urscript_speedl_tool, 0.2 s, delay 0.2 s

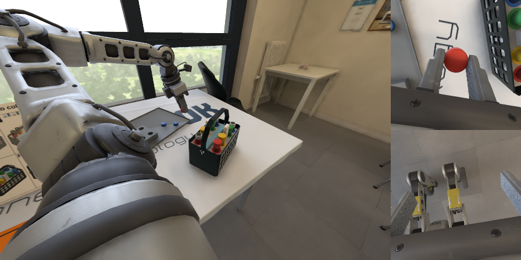R 369 144 -91, 0 100 0, 53 0 -85, 110. L -51 251 508, 26 95 16, 51 0 -86, 29. Base. Head 58 36. Camera 1191, 0 59 81, 100 0 0

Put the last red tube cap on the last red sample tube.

speedl(in_tool([0.000, 0.000, 0.000, 0.00, 0.00, 0.00]), a=5) # right
rq_move(0) # right
speedl(in_tool([-0.036, 0.168, -0.073, -0.08, 0.05, 0.28]), a=5) # left
rq_move(255) # left
set_base([0.000, 0.000, 0.00])
set_head([0.00, 0.00])
